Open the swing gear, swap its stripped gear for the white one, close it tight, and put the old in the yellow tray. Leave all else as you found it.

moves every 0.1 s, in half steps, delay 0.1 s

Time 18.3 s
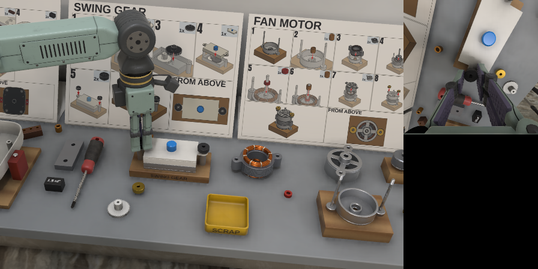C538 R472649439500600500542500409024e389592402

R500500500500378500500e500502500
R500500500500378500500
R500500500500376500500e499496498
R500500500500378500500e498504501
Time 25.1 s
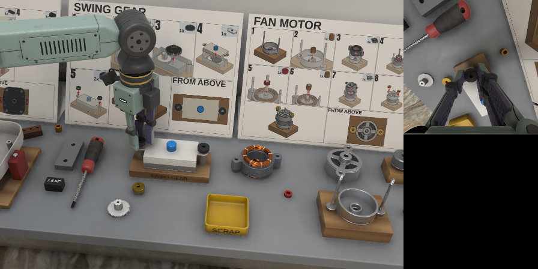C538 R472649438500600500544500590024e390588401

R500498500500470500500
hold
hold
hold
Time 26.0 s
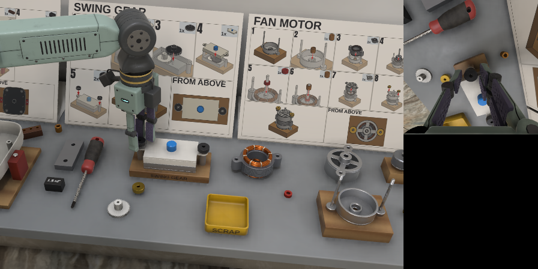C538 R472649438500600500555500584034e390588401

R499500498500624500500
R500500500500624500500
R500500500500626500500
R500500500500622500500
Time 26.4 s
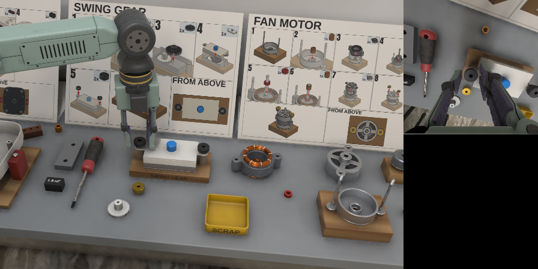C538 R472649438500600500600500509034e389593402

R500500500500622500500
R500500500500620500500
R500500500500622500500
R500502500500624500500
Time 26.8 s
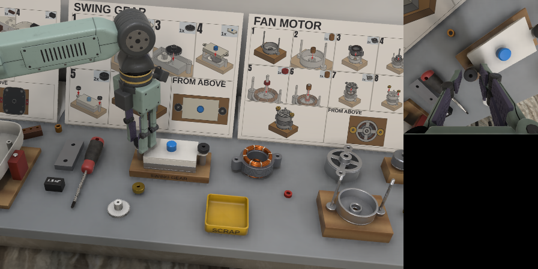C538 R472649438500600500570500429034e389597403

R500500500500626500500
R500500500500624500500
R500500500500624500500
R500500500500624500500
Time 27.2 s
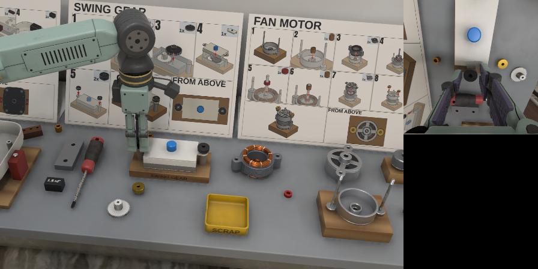C538 R472649438500600500488500401034e389600404

R500500500500624500500
R502500499500622500500
R500502500500622500500
R500500500500624500500
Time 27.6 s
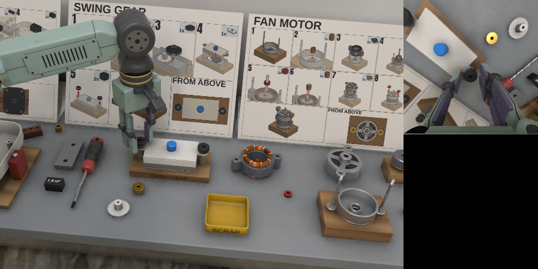C538 R472649438500600500415500448034e389603405

R500500500500624500500
R500500500500622500500e499492498
R500500500500622500500
R500500500500614500481
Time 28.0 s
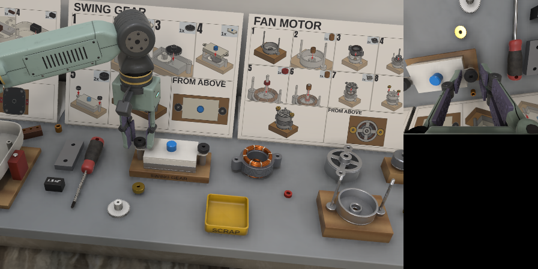C538 R472649438500600500406500534034e389604405

R500500500500576500500
R500500500500522500500
R500500500500456500500
R500500500500406500500
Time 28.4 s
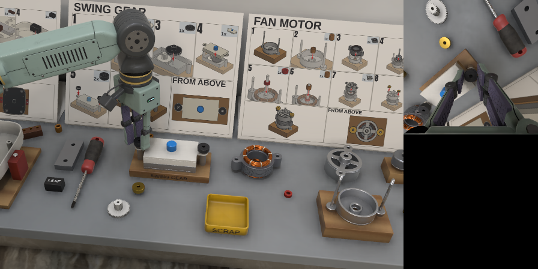C538 R472649438500600500427500568024e389604405

R500500500500380500500
R500500500500378500500
R500500500500374500500
R500500500500376500500
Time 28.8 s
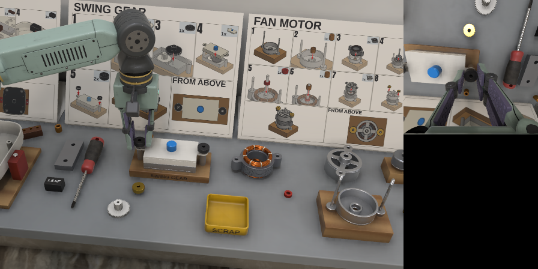C538 R472649438500600500401500489024e389602405

R500500500500378500500
R500500500500378500500
R500500500500376500500
R499500498500378500500
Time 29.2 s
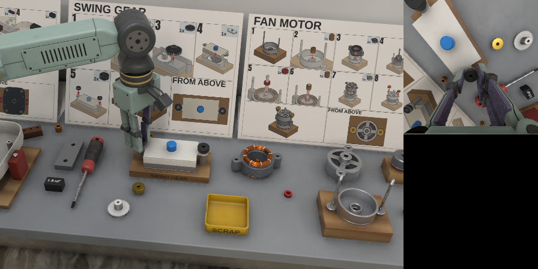C538 R472649438500600500446500416024e389599404

R499500498500376500500
R499500498500378500500
R499500498500376500500
R499500498500376500500
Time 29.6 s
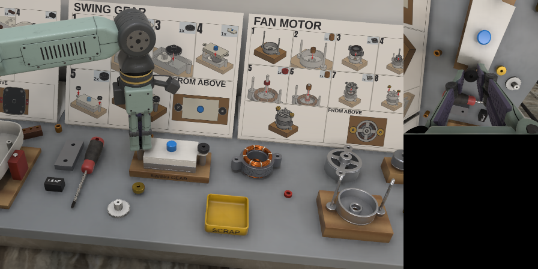C538 R472649439500600500532500405024e389595403

R499500498500378500500
R499500498500376500500
R499500498500378500500e500486496
R499500498500376500500e500500500
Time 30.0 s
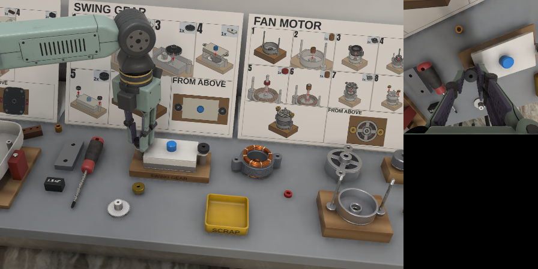C538 R472649439500600500594500466024e390590401

R501500497500374500500
R501500497500374500500e500500500
R502500499500376500500e498504501
R500500500500378500500
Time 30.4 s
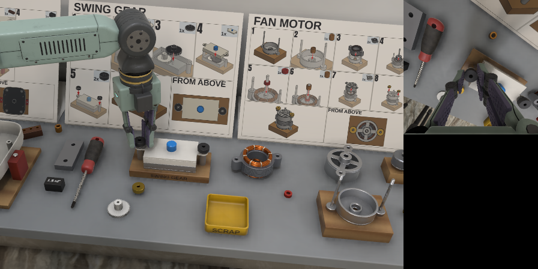C538 R472649438500600500585500553024e390589401

R500500500500378500500
R500500500500382500514
R500500500500426500510
R500500500500470500500
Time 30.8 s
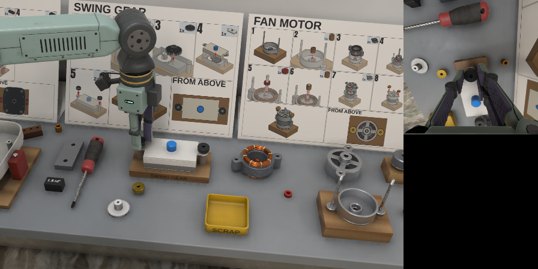C538 R472649438500600500518500598027e390586400

hold
hold
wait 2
R500500500500550500500
R500500500500600500500
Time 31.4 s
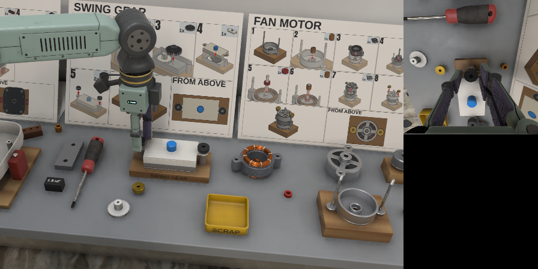C538 R472649438500600500512500599034e390585400

R500500500500622500500
R500500500500620500500
R500500500500622500500
R500500500500624500500
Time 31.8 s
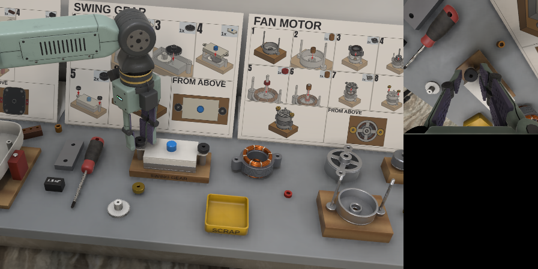C538 R472648438500600500579500562034e390590401

R500500500500622500500
R500502500500624500500
R500500500500624500500
R500500500500624500500
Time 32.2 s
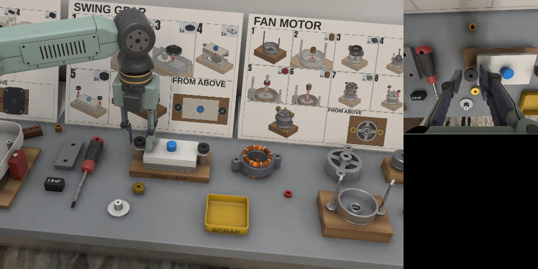C538 R472649438500600500597500477034e389594403

R502500499500624500500
R500500500500624500500
R500500500500622500500
R500500500500622500500
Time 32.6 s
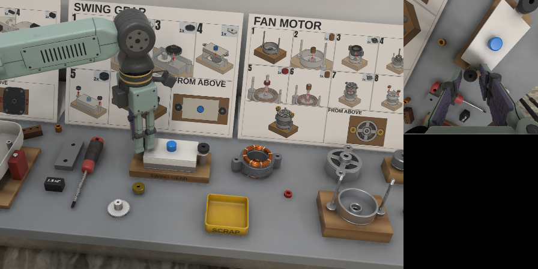C538 R472649438500600500542500409034e389598404

R500502500500624500500
R500500500500624500500
R500500500500624500500
R500500500500622500500
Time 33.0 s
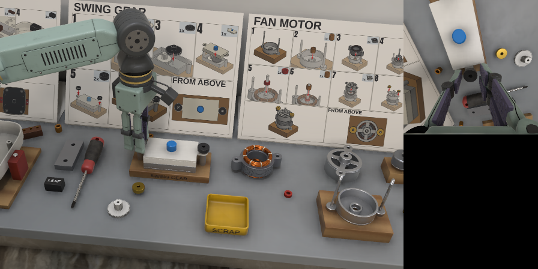C538 R472649438500600500456500410034e389601404

R500500500500622500500
R500500500500622500500
R500500500500624500500
R500500500500622500500e499494498
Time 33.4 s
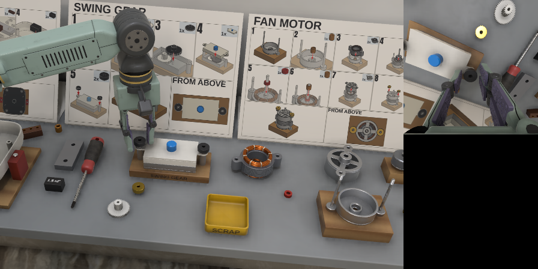C538 R472648438500600500402500479034e389604405

R500500500500624500500
R500500500500616500481
R500500500500578500500
R500500500500522500500
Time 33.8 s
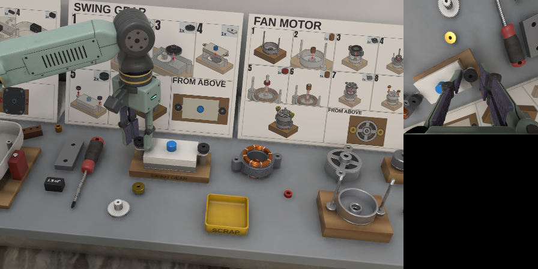C538 R472649438500600500421500561032e390604405

R500500500500456500500
R500500500500406500500
R500500500500382500500
R500500500500376500500
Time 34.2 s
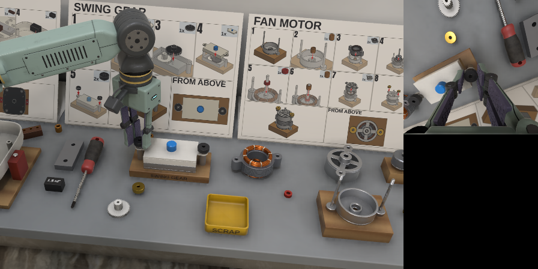C538 R472649438500600500410500544024e389603405

R500500500500376500500
R500500500500376500500
R500500500500378500500
R500500500500376500500
